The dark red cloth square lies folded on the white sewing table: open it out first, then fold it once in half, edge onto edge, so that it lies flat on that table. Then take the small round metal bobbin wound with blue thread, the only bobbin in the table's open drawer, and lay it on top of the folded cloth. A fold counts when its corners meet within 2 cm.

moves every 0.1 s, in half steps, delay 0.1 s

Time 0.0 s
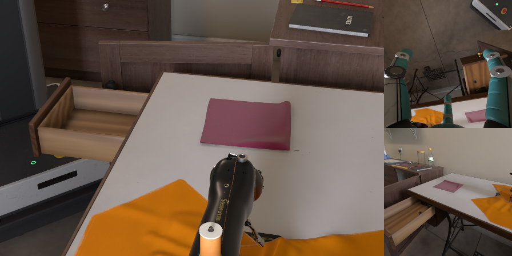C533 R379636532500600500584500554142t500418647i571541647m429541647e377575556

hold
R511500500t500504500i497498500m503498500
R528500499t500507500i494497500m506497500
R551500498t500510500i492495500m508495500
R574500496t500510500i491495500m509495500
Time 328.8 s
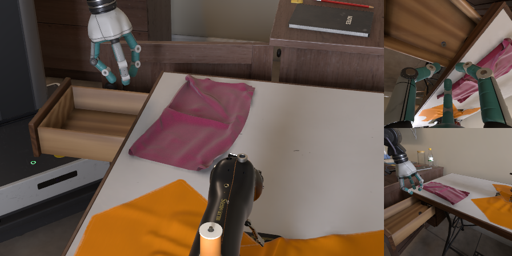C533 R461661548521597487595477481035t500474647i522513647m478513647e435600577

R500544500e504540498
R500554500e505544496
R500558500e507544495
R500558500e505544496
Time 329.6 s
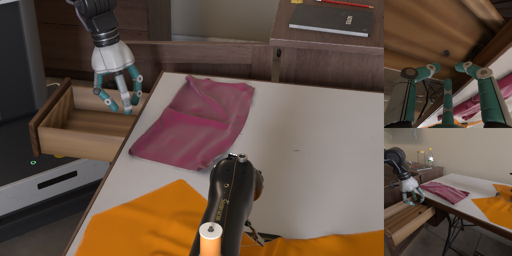C533 R461680548520597488596478480035t500474647i522513647m478513647e436619577

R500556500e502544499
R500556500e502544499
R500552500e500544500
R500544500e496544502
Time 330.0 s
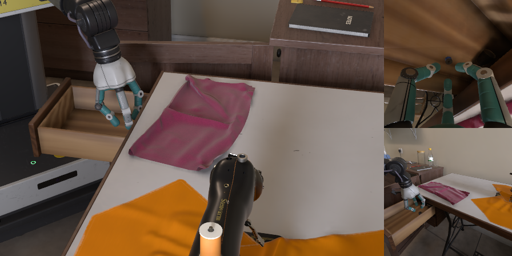C533 R461691548520597488595478480035t500474647i522513647m478513647e436631577

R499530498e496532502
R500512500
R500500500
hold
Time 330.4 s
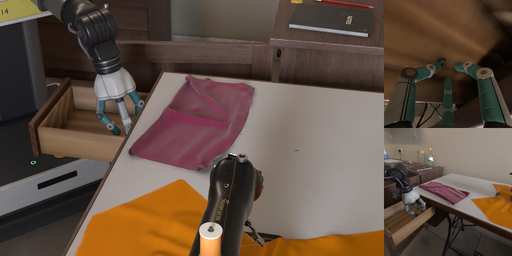C533 R461695548521597487595477481035t500474647i522513647m478513647e435635577

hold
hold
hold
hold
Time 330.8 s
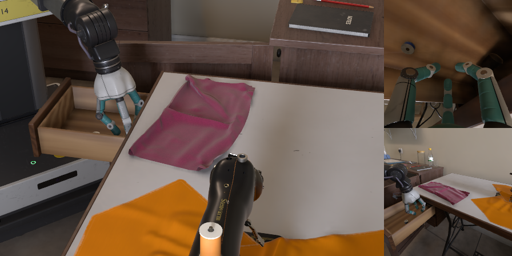C533 R461695548521597487595477481035t500474647i522513647m478513647e435635577

R484504504502492506500
R468506507503486512500
R456506509504482516500
R451506512508478519500
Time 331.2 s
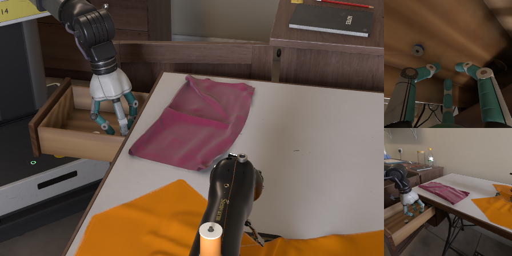C533 R456696549516598490598482487035t500474647i522513647m478513647e434636577

R447506513508476519500
R449504512508476519500
R455502512509480516500
R466500507507486512500
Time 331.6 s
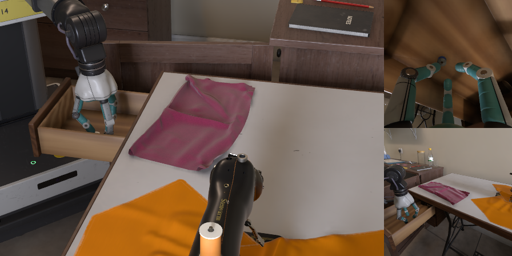C533 R444697552503600498600497505035t500474647i522513647m478513647e430636575

R480500504503492507500
hold
hold
hold
R494500502
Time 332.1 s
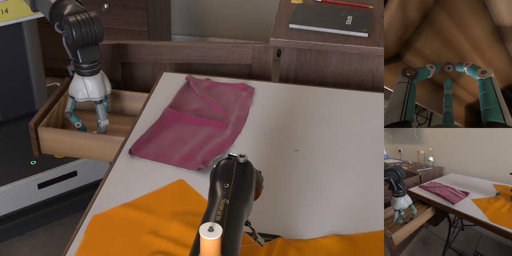C533 R441697553500600500600500509035t500474647i522513647m478513647e429635575

R489500505
R490500502
hold
R500500500
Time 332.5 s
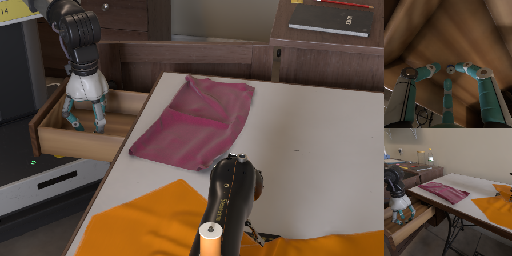C533 R440697553500600500600500509035t500474647i522513647m478513647e428635575

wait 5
R500502500
R500506500
R500508500
R500508500
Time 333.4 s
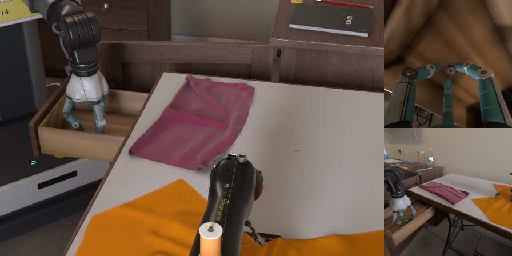C533 R440698553500600500600500509035t500474647i522513647m478513647e428637575

R500508500
R500508500
R500508500
R500508500
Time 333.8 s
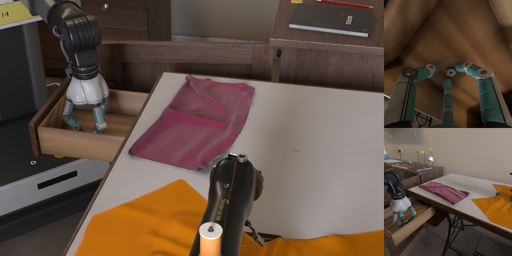C533 R440700553500600500600500509035t500474647i522513647m478513647e428638575

R500510500
R500510500
R500508500
R500500500
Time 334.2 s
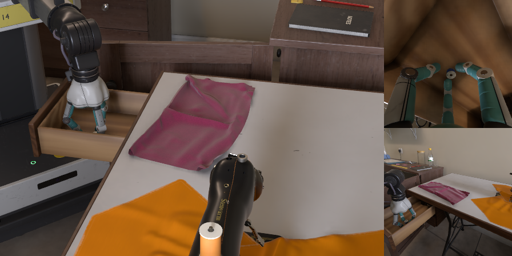C533 R440701553500600499600500509035t500475646i522513646m478513646e428640575

hold
Ri501500501
Rt500499500
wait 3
R500498500
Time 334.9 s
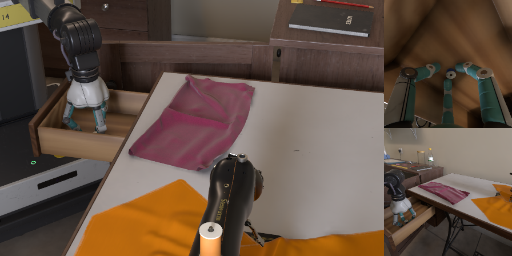C533 R440701553500600500600500509035t500474646i522513646m478513647e428640575

hold
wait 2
Rt500502500i497498500m503499500
Rt500504500i495497500m505498500
Rt500505500i495497500m505498500
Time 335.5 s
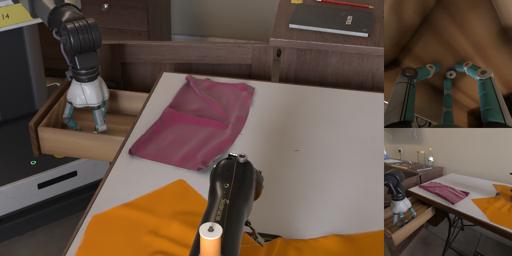C533 R440701553500600500600500509032t500476646i520512647m480512647e428640575

Rt500504500i495497500m505497500
Rt500504500i495497500m504497500
Rt500504501i495497500m505497500
Rt500504500i499500499m501500499
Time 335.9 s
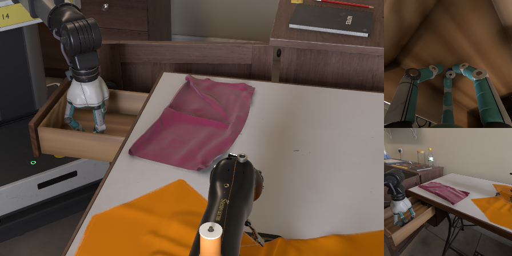C533 R440701554500600500600500509021t500481647i516509648m484509647e428639575

Rt500505500
Rt500506500m500501499
Rt500505500
Rt500505500
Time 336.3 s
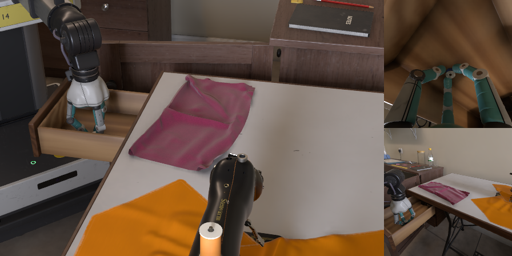C533 R440701553500600500600500509019t500487647i517509647m483510647e428640575

Rt500506500
Rt500505500
Rt500506500
Rt500503498i495497498m505497498
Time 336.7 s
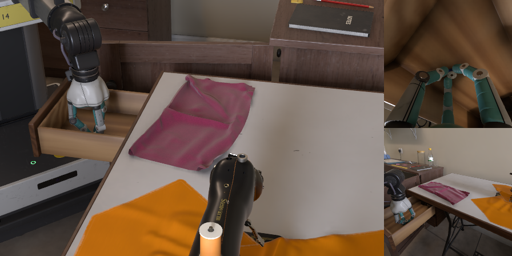C533 R440701553500600500600500509014t500494647i516509647m483510647e428640575

Rt500505496i491495496m510495496
Rt500507495i487493494m513493494
Ri488494494
Rt500506496
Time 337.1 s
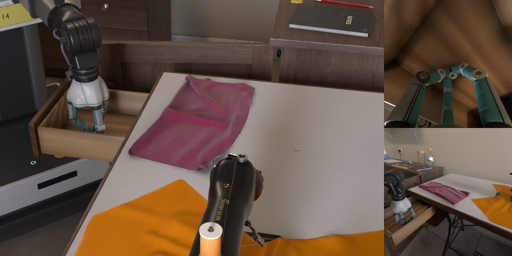C533 R440701553500600500600500509010t500496645i515507646m485508646e428640575

hold
Rt500505497
hold
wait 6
R500498500
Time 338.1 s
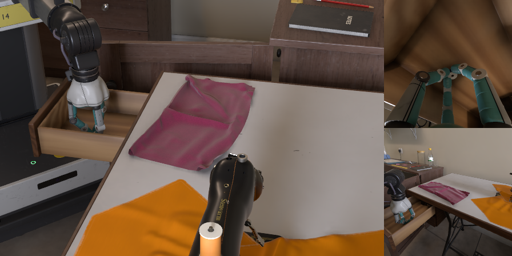C533 R440701553500600500600500509009t500496645i515507646m485508646e428640575

R500490500e500490500
R500478500e500478500
R500464500e500466500
R500452500e500458500
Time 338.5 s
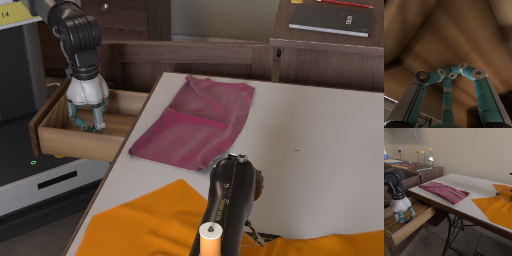C533 R440698553500600500600500509009t500496645i515507646m485508646e428635575

R500442500e500454500
R500442500e500456500
R500442500t500504498i488496494m512495494e500456500
R500444500e500456500
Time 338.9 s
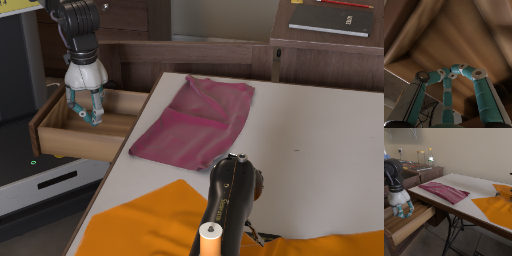C533 R440688553500600500600500509009t500496645i515507646m485508646e428625575

R500442500e500456500
R500442500e500456500
R500442500e500456500
R500444500e500456500
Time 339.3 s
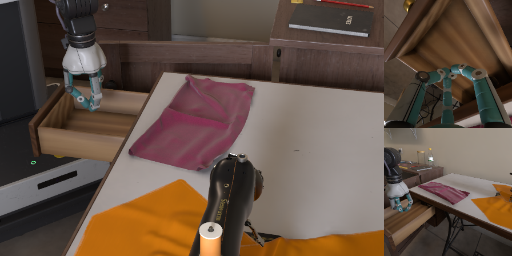C533 R440679553500600500600500509009t500495645i515507646m485507646e428618575

R500442500e500456500
R500444500e500456500
R500448500e500456500
R500458500e500458500
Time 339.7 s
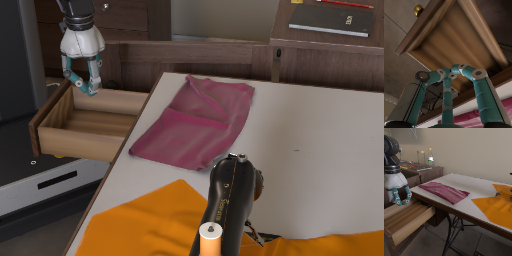C533 R440668553500600500600500509009t500495645i515507646m485507646e428605575

R500474500e500476500
hold
R500502500
hold
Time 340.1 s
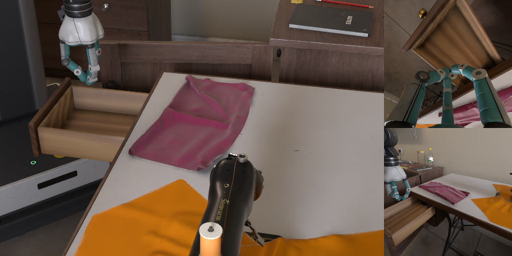C533 R440663553500600500600500509009t500495645i515507646m485507646e428602575

hold
R511500489
R523500478
R539500464
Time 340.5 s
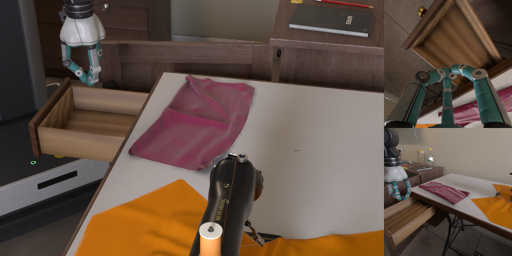C533 R442663551500600500600500509009t500495645i515507646m485507646e430602573

R549500456
R556500451
R559500448
R562500446
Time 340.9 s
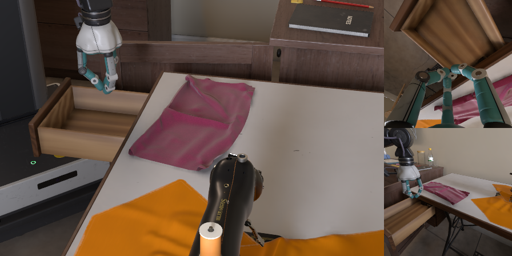C533 R452663542500600500600500509009t500495645i515507646m485507646e438602565

R562500444
R560500445
R560500445
R562500446
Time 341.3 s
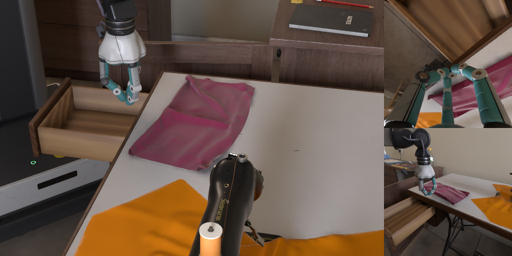C533 R467663529500600500600500509009t500495645i515507646m485507646e454602550

R562500446t500503498m513495493
R560500447
R558500446
R555500449
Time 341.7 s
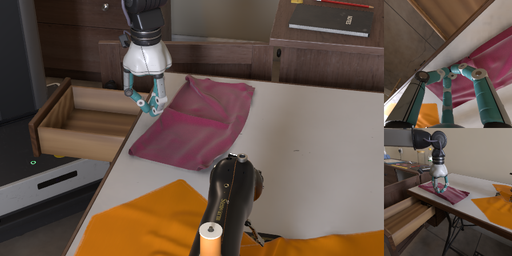C533 R480663517500600500600500509010t500495645i515507646m485507645e467602538

R551500455t500504498m512496494
R540500466i488496494
R527500476
R513500488
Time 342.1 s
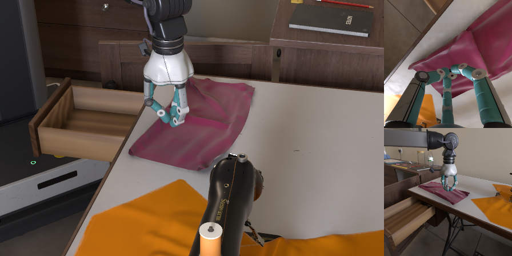C533 R488663510500600500600500509010t500495645i515507645m485507645e474602531

R505500496
hold
hold
R498502501
R498510501e499510498
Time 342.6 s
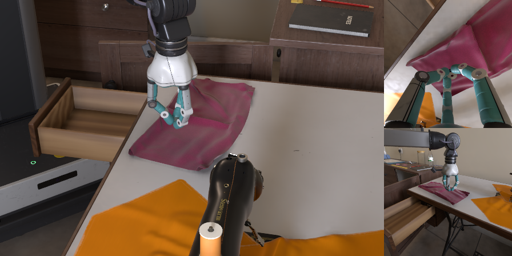C533 R489663509500600500600500509010t500495645i515507645m485507645e476602530

R500524500e501524497
R500534500e501534497
R500530500e501530497
R500514500m513496494
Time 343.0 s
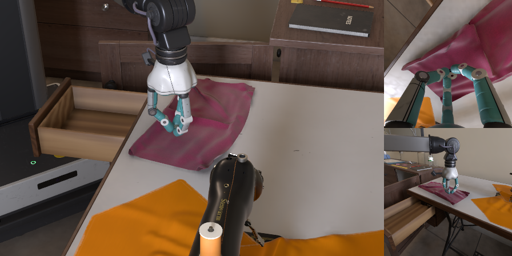C533 R489669509500600500600500509010t500495645i515507645m485507645e476608530

Ri488495494
hold
hold
hold
